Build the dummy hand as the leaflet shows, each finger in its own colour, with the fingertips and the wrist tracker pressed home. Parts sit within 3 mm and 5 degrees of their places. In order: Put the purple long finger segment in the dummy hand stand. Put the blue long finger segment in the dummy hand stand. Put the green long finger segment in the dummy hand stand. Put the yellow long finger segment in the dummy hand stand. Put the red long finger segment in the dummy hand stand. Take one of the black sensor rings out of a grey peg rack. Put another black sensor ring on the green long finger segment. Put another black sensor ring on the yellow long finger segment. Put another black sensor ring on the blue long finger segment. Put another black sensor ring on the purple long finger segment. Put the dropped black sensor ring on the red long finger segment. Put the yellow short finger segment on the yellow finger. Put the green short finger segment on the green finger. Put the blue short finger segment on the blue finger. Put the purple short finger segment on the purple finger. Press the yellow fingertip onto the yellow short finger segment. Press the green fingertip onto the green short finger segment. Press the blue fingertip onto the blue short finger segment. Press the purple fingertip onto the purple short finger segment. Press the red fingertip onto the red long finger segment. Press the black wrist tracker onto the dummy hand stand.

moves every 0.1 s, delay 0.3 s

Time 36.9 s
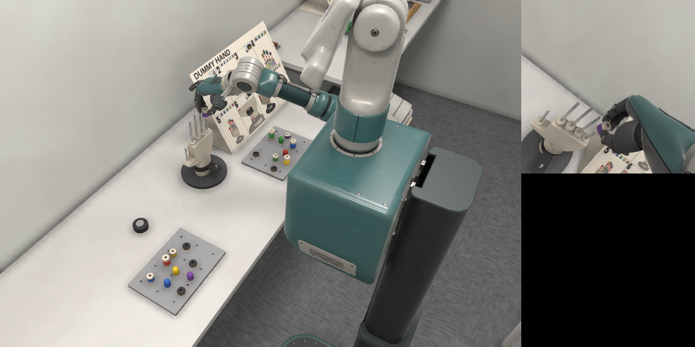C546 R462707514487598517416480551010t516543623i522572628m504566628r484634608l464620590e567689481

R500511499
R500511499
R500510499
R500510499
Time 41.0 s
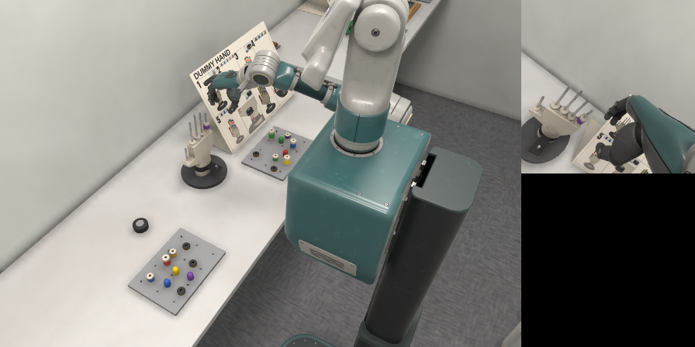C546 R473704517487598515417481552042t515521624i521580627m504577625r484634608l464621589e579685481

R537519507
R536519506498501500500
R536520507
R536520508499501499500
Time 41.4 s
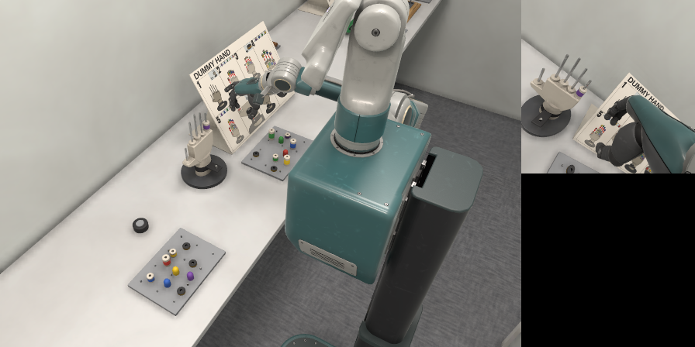C546 R487712521487598513417482553042t515521624i521580627m504577625r484634608l464621589e593682476

R536520509499501499500
R535520509
R535520509499501500500
R535520508498501500500
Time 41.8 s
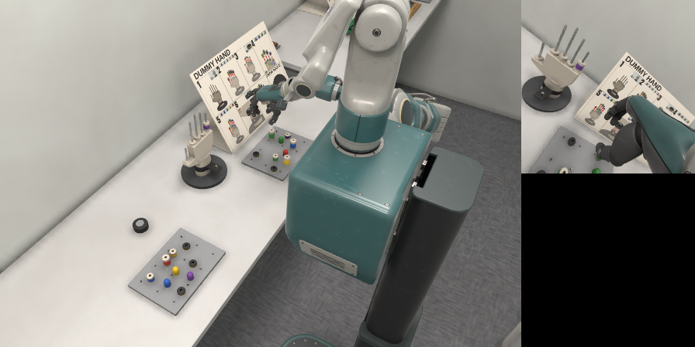C546 R505722525488599511418484555042t515521624i521580627m504577625r484634608l464621589e604680470

R533523507
R529527505499501499500
R520531503
R511532501
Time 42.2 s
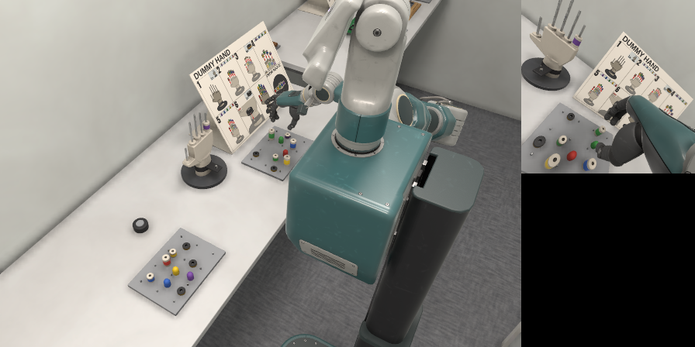C546 R520731530488599509418485556042t515521624i521580627m504577625r484634608l464621589e612677464

R504527500
R500521499500500500500
R498515499
R498512499
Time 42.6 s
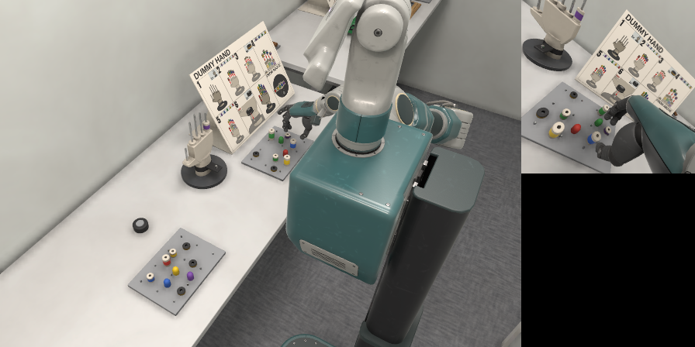C546 R529742532489599508419486557042t515521624i521580627m504577625r484634608l464621589e613678461

R499509499
R500507498
hold
hold
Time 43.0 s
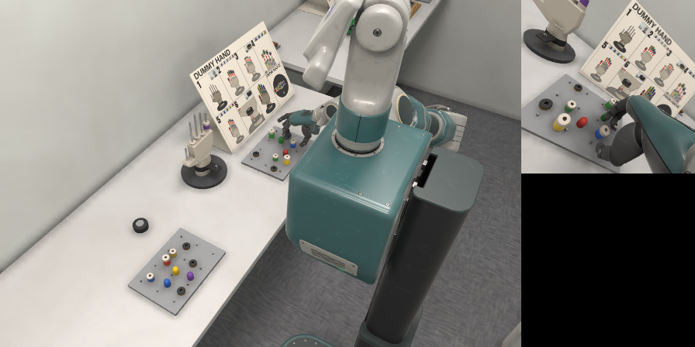C546 R529750532489599508419486557042t515521624i521580627m504577625r484634608l464621589e611681461

hold
hold
R499500499
hold
R499499499
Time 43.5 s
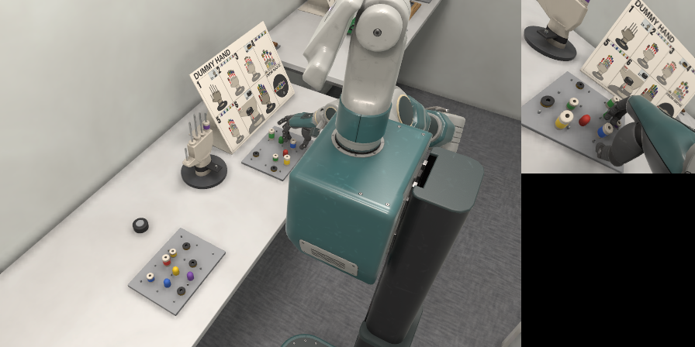C546 R529753532489599508419486557042t515521624i521580627m504577625r484634608l464621589e610682461

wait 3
Rt498504500i500496500m499498501
Rt498503500i501498500
Rt498503500
Rt499503500i501498500m500498500
Rt500503500i501498500
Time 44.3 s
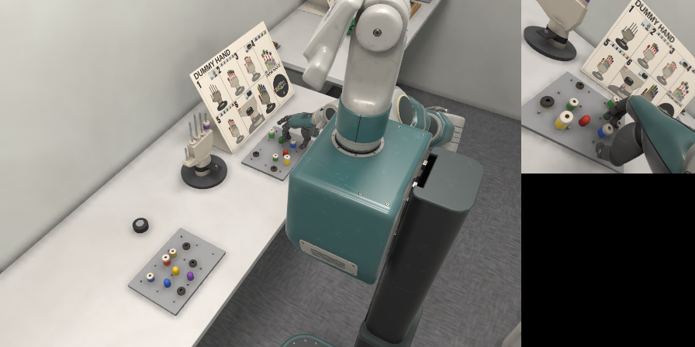C546 R529753532489599508419486557041t515522624i521580627m504576625r484634608l464621589e610682461

Rt500504500
Rt501504500i500498500m500498500
Rt501505500
Rt501505499
Rt501506499i500498500m500498500
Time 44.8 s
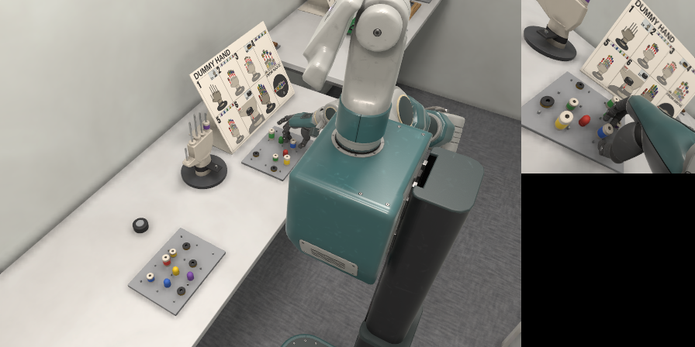C546 R529753532489599508419486557033t513527624i523576627m503574626r484634608l464621589e610682461

Rt501506499
hold
Rt501505499i500498500m500498500
Rt501505499
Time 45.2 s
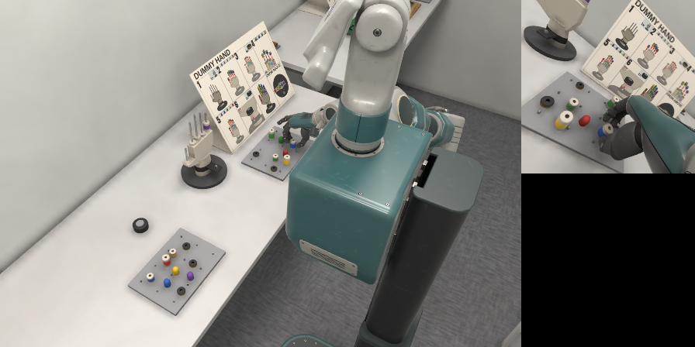C546 R529753532489599508419486557025t514533624i522574627m503572626r484634608l464621589e610682461

Rt501505499
Ri500498500m500498500
Rt501505499
Rt501506498m500498500
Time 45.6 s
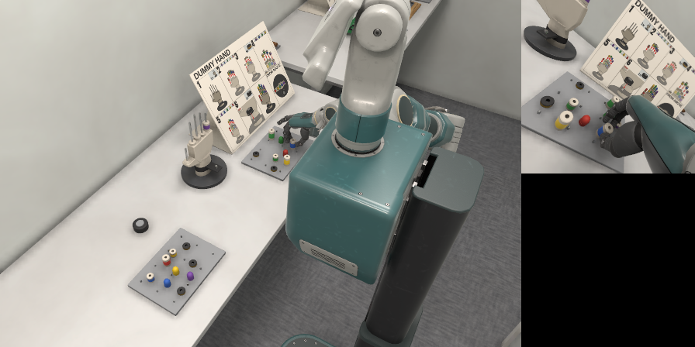C546 R529753532489599508419486557018t515538623i523572627m503570626r484634608l464621589e610682461

Rt500506498i500498500
hold
hold
hold
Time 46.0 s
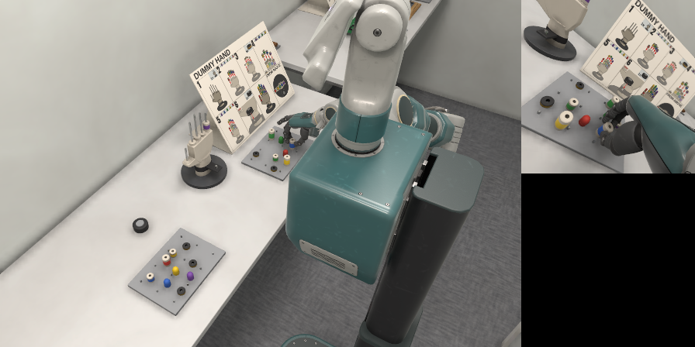C546 R529753532489599508419486557013t516542622i523571627m503569626r484634608l464621589e610682461

hold
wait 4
R499497498
R500492498
R500485499
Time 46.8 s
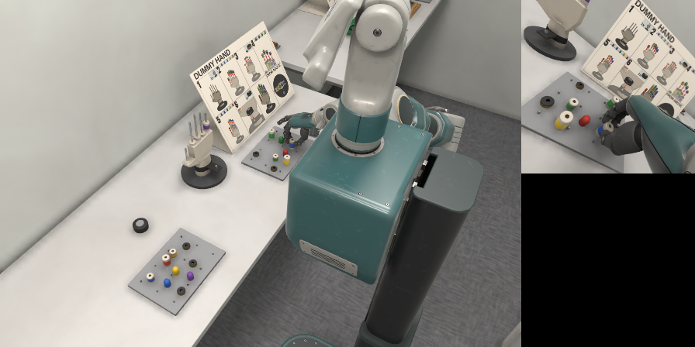C546 R529753532489599508419486557013t516543622i523571627m503570627r484634608l464621589e610682461

R499479499
R497473498
R494467498
R489464496
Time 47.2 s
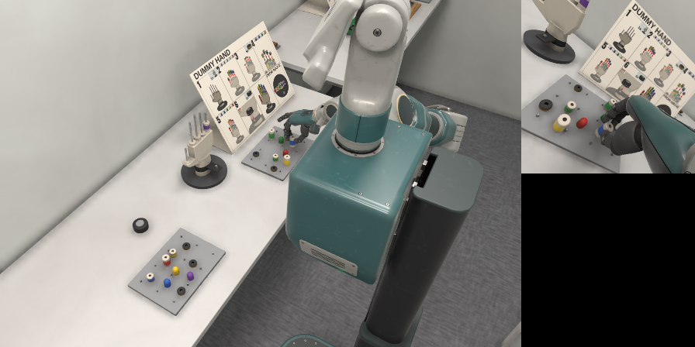C546 R529750532488599508419486557013t516543622i523571627m503570627r484634608l464621589e611681461

R483464493501499500500
R477468490
R472472490
R470474491501499501500
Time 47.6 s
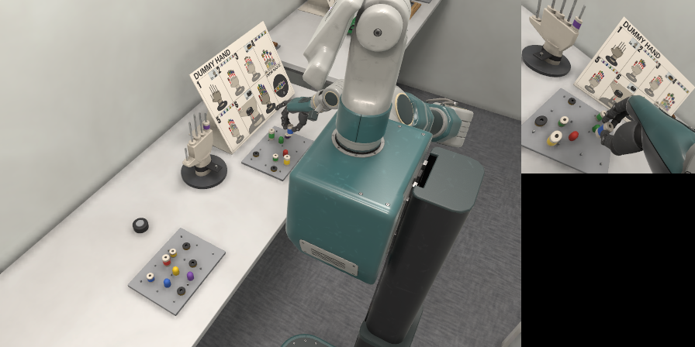C546 R527737531488599508419486557013t516543622i523571627m503570627r484634608l464621589e614677462

R470475491
R469476489
R468475488501499500500
R469475487501499501500
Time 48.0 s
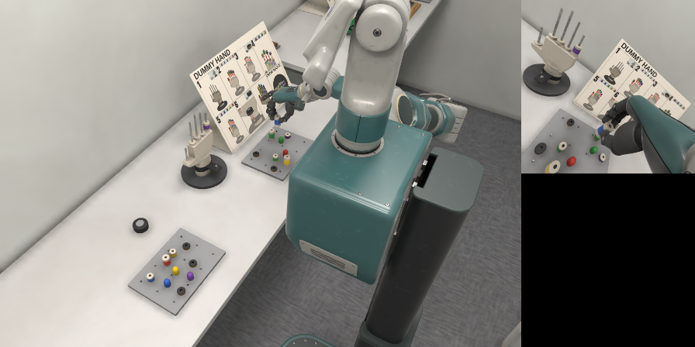C546 R514723527488599510418484555012t516543622i523571627m503570627r484634608l464621589e611677466

R469474488501499501500
R469474489501499501500
R468474489501499501500
R469475489501499501500
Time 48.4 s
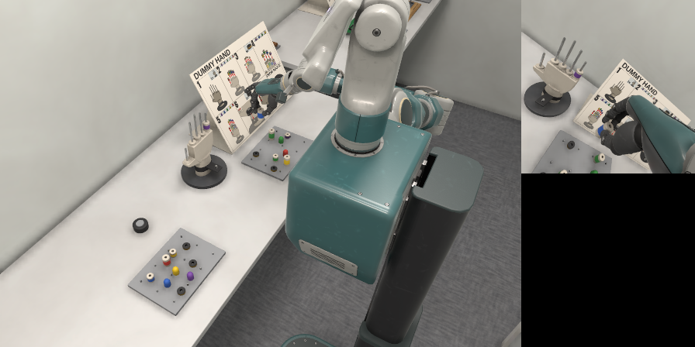C546 R501713523487599510418483554012t516543622i523571627m503570627r484634608l464621589e604676472

R470475488
R470475488502499500500
R469475488
R468477488501499501500
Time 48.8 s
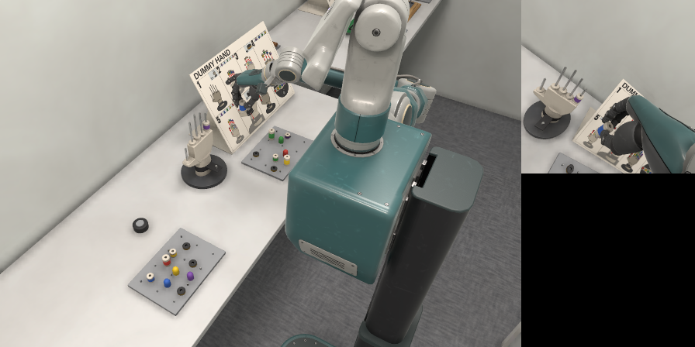C546 R487702519486598512417482553012t516543622i523571627m503570627r484634608l464621589e595673481

R467481488
R467490489501499501500
R467498489
R472504489
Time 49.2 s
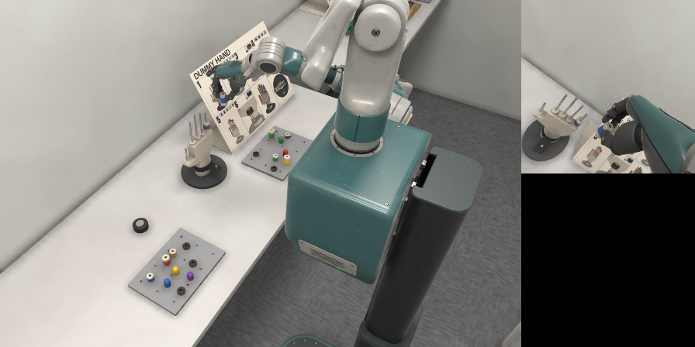C546 R474693514486598513417481552012t516543622i523571627m503570627r484634608l464621589e582674487

R479506490
R487505493
R493504495
R497502497
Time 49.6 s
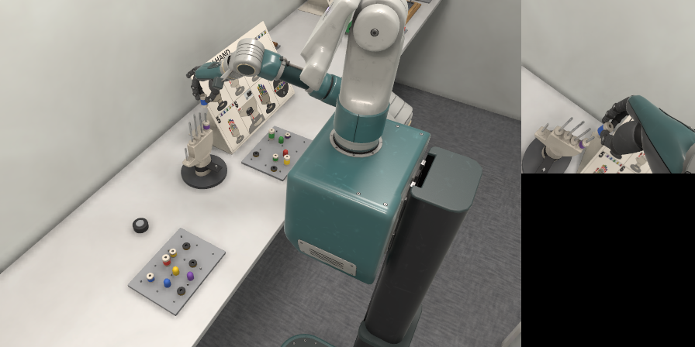C546 R461692510485598514416480551012t516543622i523571627m503570627r484634608l464621589e567679488

hold
hold
hold
hold
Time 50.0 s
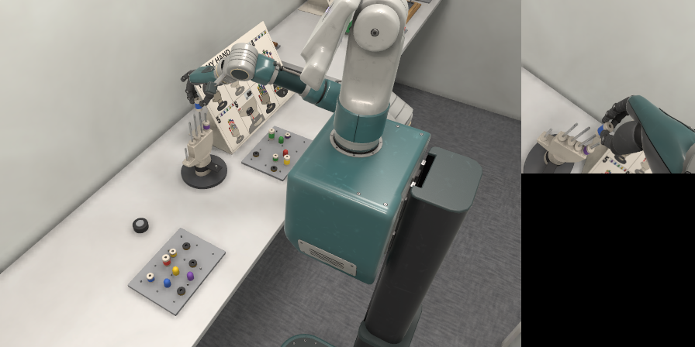C546 R458694509485598514416480551012t516543622i523571627m503570627r484634608l464621589e563682487

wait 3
R501500498
R501502497
R502504497501501501500
R502505496502501501500
R501506497
R500507498
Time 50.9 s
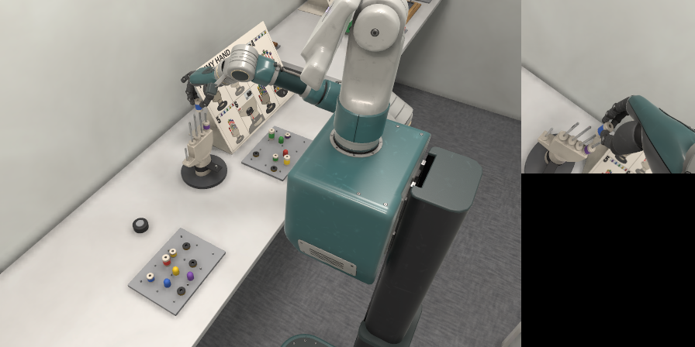C546 R458695508485598514416480551012t516543622i523571627m503570627r484634608l464621589e563682487

R500507499
R500507499
R500505498
R501503498
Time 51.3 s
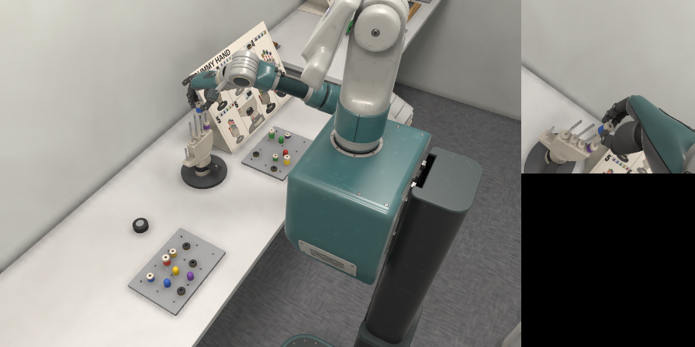C546 R459698508484598516417478551012t516543622i523571627m503570627r484634608l464621589e565683486

hold
hold
hold
R500500499
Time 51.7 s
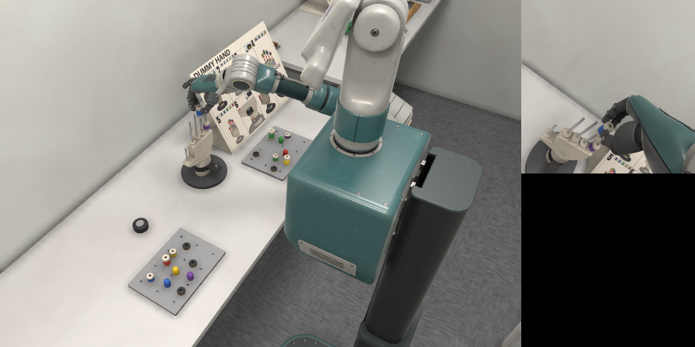C546 R458700508484598516417479551012t516543622i523571627m503570627r484634608l464621589e565684485

R500502499
R499505499
R499507499
R500508498
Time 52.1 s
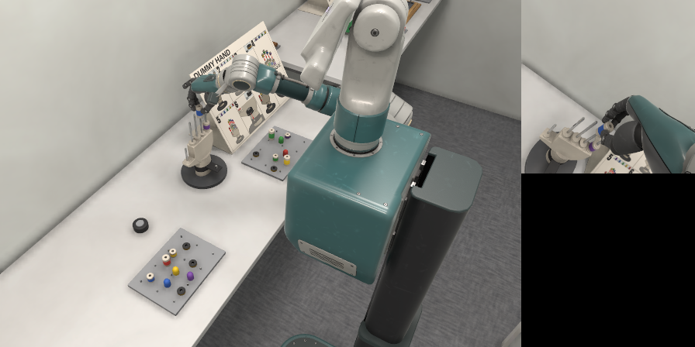C546 R458700508484598516417478551012t516543622i523571627m503570627r484634608l464621589e565684485

R501509498
R501510499
R500510500
R500510500
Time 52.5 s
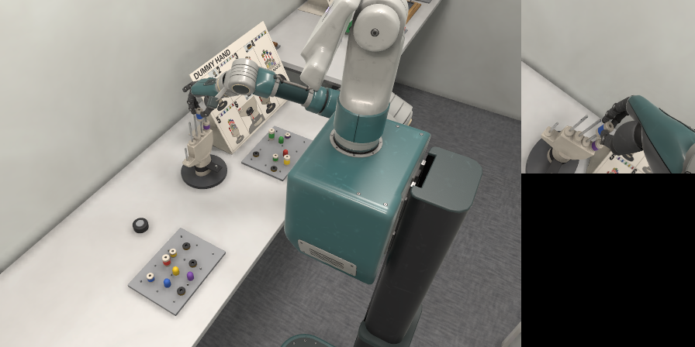C546 R458703508484598516417479551012t516543622i523571627m503570627r484634608l464621589e565685484

R501510499
R501510499
R500510499
R500510499
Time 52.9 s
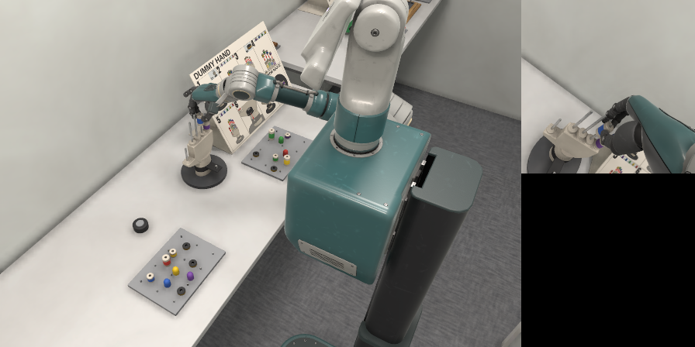C546 R458708508484598516417479551012t516543622i523571627m503570627r484634608l464621589e566687483

R501509499
R501507499
R500505499
R500504498
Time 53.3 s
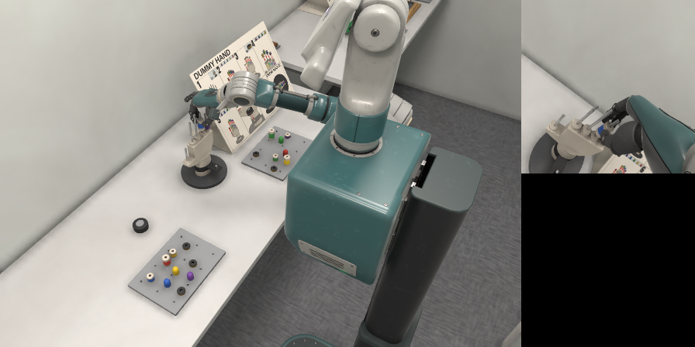C546 R458713508484598515417479551012t516543622i523571627m503570627r484634608l464621589e567688482

hold
hold
R500500499
hold
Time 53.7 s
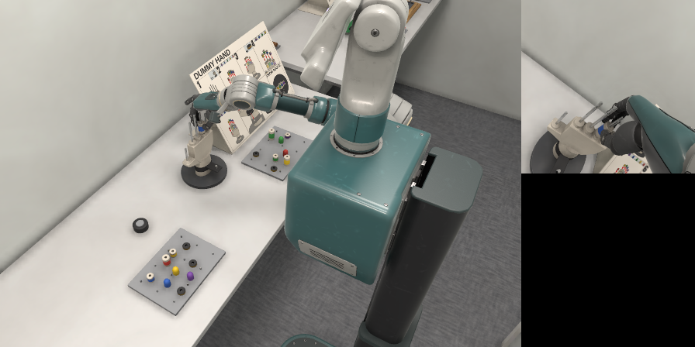C546 R458715508484598516417479551012t516543622i523571627m503570627r484634608l464621589e567689481

hold
Rt501498499i500502500m500502500
Rt503498499
Rt504498500
Rt503496500m500502500
